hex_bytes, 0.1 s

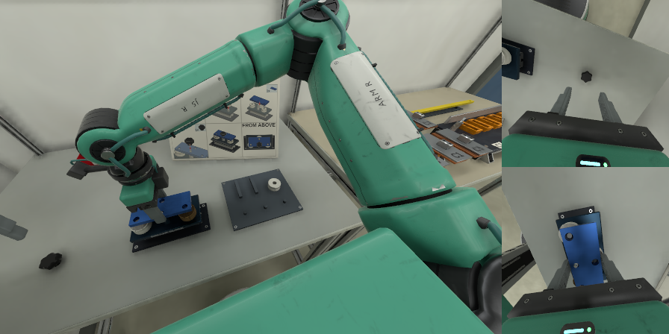R -223 366 219, 0 100 0, -31 0 95, 59. L -474 319 118, 0 100 0, -90 0 -43, 54. Base. Camera 463, 0 72 70, 100 0 0

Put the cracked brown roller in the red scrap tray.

7E77F478A8008008008E78057FA803800800800837800800800
